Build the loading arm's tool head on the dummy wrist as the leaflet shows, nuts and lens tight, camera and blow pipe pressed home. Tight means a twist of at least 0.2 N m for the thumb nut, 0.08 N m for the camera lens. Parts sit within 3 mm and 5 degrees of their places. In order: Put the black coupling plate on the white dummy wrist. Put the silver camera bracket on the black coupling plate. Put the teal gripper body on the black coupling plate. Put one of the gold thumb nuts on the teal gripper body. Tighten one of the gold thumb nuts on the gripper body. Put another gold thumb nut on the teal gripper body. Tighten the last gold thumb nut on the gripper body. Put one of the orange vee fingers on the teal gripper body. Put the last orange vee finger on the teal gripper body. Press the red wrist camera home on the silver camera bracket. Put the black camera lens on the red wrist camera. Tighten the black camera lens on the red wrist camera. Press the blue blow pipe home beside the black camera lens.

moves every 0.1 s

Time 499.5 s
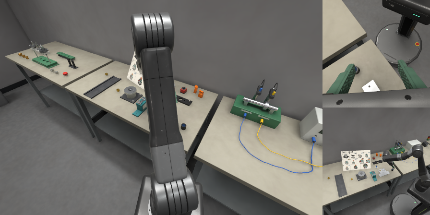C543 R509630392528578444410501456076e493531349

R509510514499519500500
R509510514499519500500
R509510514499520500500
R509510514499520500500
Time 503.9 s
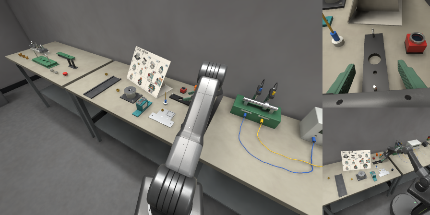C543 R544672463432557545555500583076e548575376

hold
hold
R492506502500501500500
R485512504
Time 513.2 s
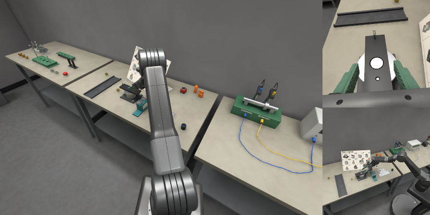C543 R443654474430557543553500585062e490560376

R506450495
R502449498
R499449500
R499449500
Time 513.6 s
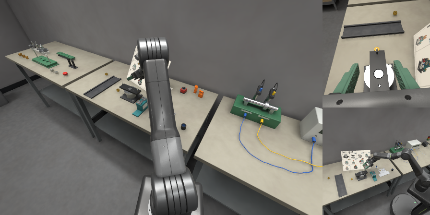C543 R444633473430558543553500585062e491549368

R499449500
R499449500
R498450500
R499455500
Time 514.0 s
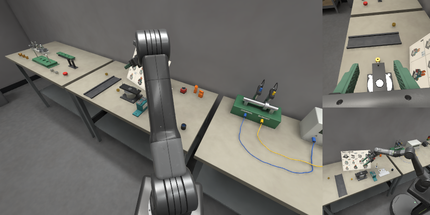C543 R443612474430558543552500585062e492542361

R500471500
R500489499
hold
hold
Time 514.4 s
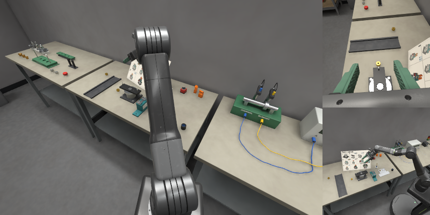C543 R443605474430558543552500585062e492540360

hold
hold
B500501499
B500506495
B500512490
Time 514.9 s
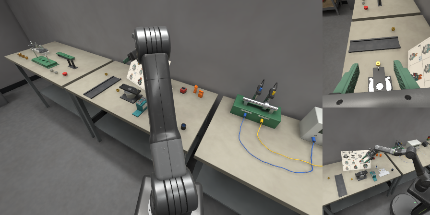C543 R443605474430558543552500585062e491540360

B499519484
B499525479
B499531474
B500537470
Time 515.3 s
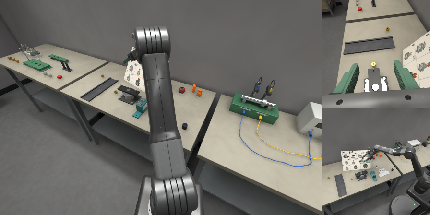C543 R443605474430558543552500585062e491540360

B500543465
B500548460
B499553456
B500557452
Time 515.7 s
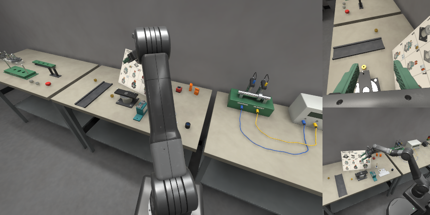C543 R443605474430558543552500585062e491540360

B500561449
B501565446
B501568443
B501570441
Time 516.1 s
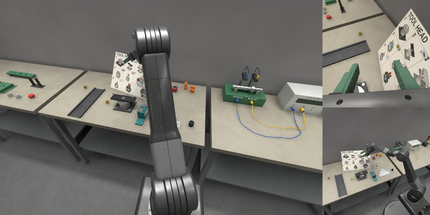C543 R443605474430558543552500585062e492540360

B501572440
B501573439
B501574438
B501575438
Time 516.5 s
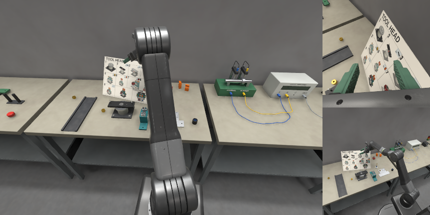C543 R443605474430558543552500585062e492540360

B501575438
B501573438
B501571440
B501570442
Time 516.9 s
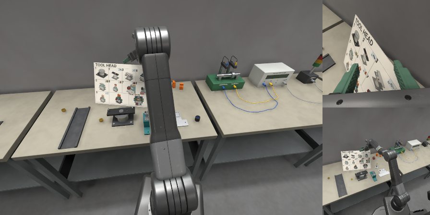C543 R443605474430558543552500585062e492540360

B500567444
B500564446
B500560449
B500557453
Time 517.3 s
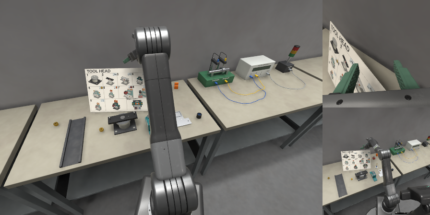C543 R443605474430558543552500585062e492540360

B500552457
B500547461
B500542465
B500536470
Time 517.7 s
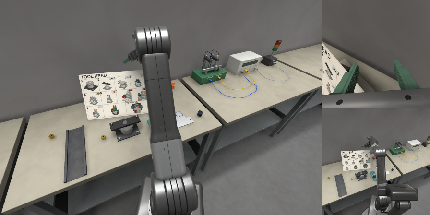C543 R443605474430558543552500585062e492540360

B499530475
B499524480
B499518485
B500511490
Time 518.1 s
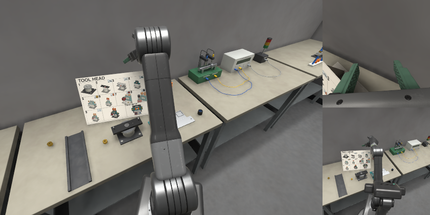C543 R444605474430558543552500585062e492540360

hold
hold
hold
hold
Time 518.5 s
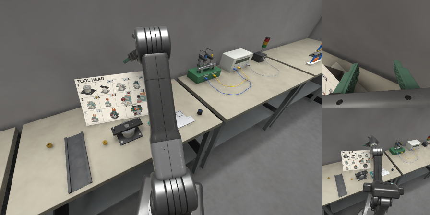C543 R443605474430558543552500585062e492540360

hold
hold
hold
R516500489498496497500
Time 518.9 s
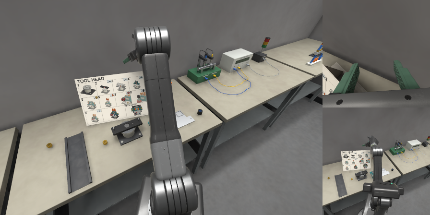C543 R444605474430558542552500586062e492540360

R532501478496491493507
R545500471496489491500
R548500469495488490500
R549501468495487489500
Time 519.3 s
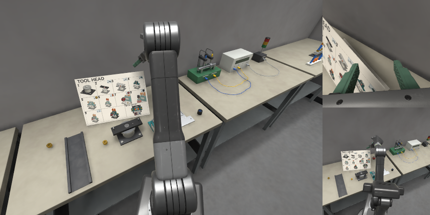C543 R462606462433570527537500593062e498536357

R550502468496487489500
R550501468496487489500
R550501468496486488500
R550502468497486488500
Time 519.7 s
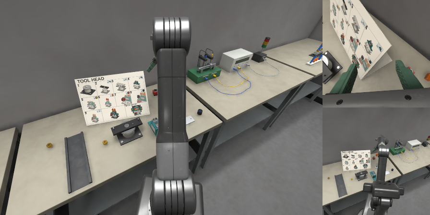C543 R483607449442581511518500598069e505533353

R550505468498487488500
R549512470499487488500
R546521472499487488500
R539533476499487487500
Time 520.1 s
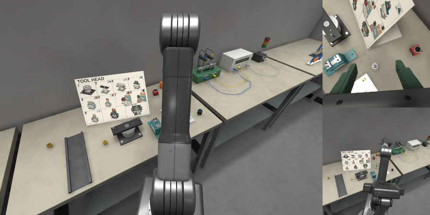C543 R503614438456590500500500600069e510531351

R533542480500487487500
R526548484501486488500
R522551487501487488500
R520552489502487488500
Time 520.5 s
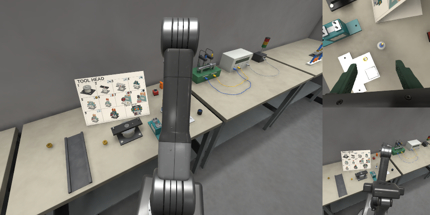C543 R514634432472596495481500598069e511533354

R519552489503487488500
R519551489503487488500
R519550489504488488500
R518547491504488489500
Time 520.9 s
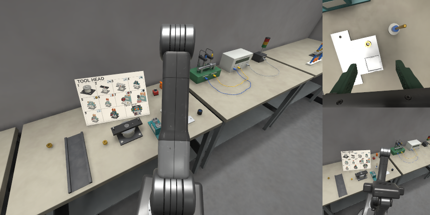C543 R522657428490599496462500593069e510538359

R516543492504489490500
R512535494504492493500
R508526495503495495500
R504514497502497497500
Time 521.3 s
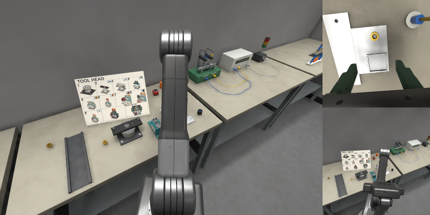C543 R526671425499600500452500588069e509543364

R501504499
hold
hold
R500511500
R499522500
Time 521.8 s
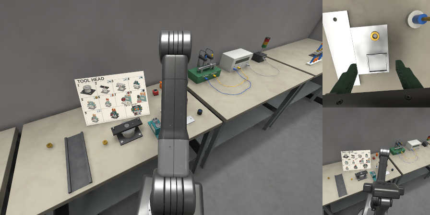C543 R527672426500600500452500588069e509545366

R499525500
R499519499
R500512498
R500507499500500500500
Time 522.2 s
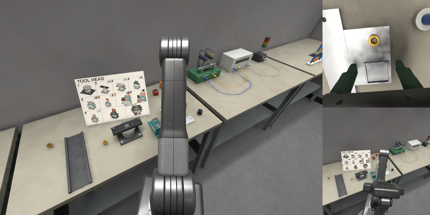C543 R526681426500600500452500588069e509550370

hold
hold
hold
R500499499500500500460
R500499499500500500460
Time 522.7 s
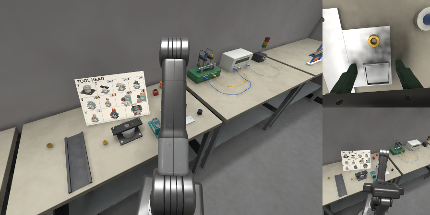C543 R526682426500600500452500588069e509551371

R500499499500500500460
R500499499500500500460
R500499499500500500460
R500499499500500500490
R500497499500500500490
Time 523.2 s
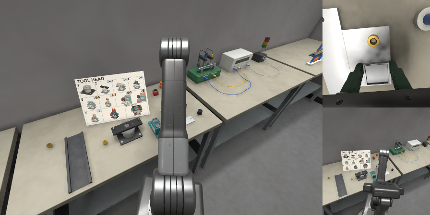C543 R526682426500600500452500588046e509551371

R500494499500500500490
R500486499
R500478499
R500478499
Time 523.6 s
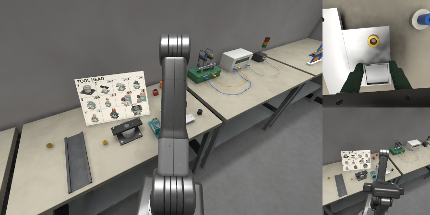C543 R526676426500600500452500588046e509548368

R500487499
hold
hold
hold
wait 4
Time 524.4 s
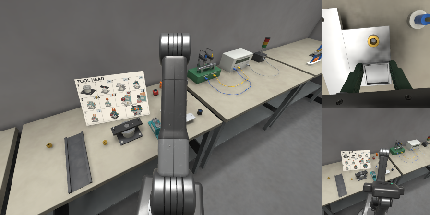C543 R526675426500600500452500588046e509546367

R496489495499493500500
R493480491499486500500
R491477489499482500500
R490480489500482500500
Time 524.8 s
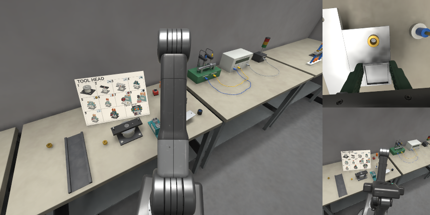C543 R524669423500600500437500578046e508541363

R490482489500481500500
R490482488499481500500
R489482488499481499500
R489482488499481499500
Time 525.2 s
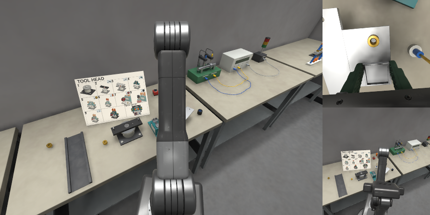C543 R519662419500600500418500557046e505536356

R489482487500481500500
R489482487500482500500
R488483487499482500500
R488485487499481500500
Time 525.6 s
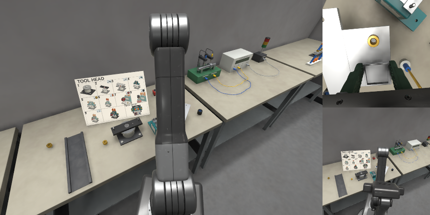C543 R514655414500600500405500532046e503530349

R487487485500481500500
R487487485500481500500
R486487484499481499500
R486489484499481499500
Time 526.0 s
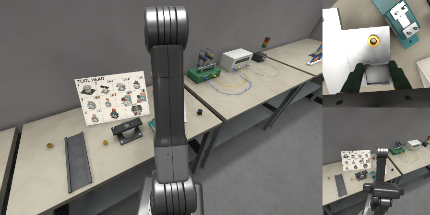C543 R509650408500600499400500504046e500526343

R485491484500481500500
R486492484500482500500
R485493483500482499500
R485495483500481499500
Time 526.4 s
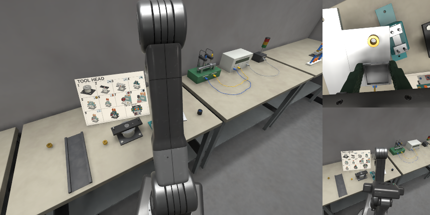C543 R502647401500600500403500476046e498522336

R485496483500481500500
R485497483500481500500
R485497483500481500500
R484498482500481499500
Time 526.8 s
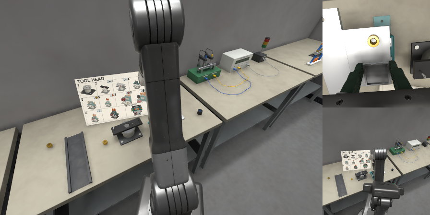C543 R496646394500600500414500449046e495520331

R485498483500482499500
R485498483500482500500
R485498483500481500500
R485498483500481500500
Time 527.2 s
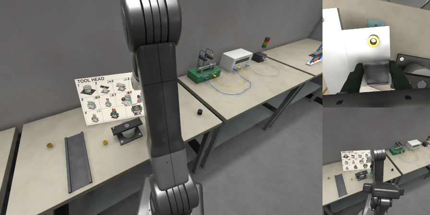C543 R489646387500600500431500427046e493518327

R485498482500481499500
R485498483500481499500
R485498483501481500500
R485498484501482500500
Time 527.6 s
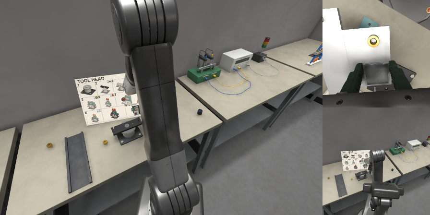C543 R482646380500600500455500411046e491516322

R485498483500482500500
R485499483500481500500
R485499483500481500500
R485498483501481500500
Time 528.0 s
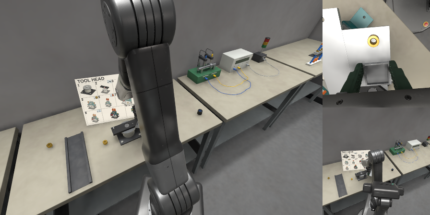C543 R476647373500600499481499402046e489515318

R485498483501481500500
R485498483500481500500
R485498484500482500500
R485498483500482500500
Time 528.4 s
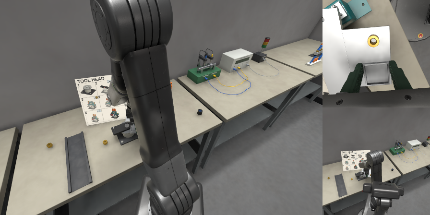C543 R469646366500600499510499400046e487514313

R485499483501481500500
R485500484501481500500
R486503485500481500500
R488507486500482500500
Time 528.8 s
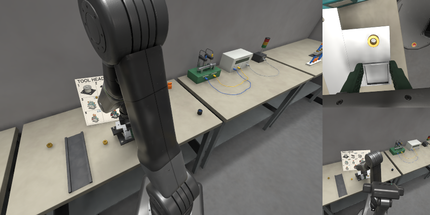C543 R462647360501600499538499407046e485514310

R493511491501488501500
R497512496501495501500
R500508499
hold
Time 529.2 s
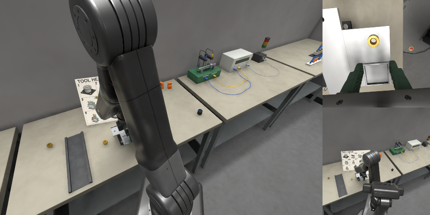C543 R460652357500600499548499412046e481515312

hold
R501498499501499500500
hold
R500498501
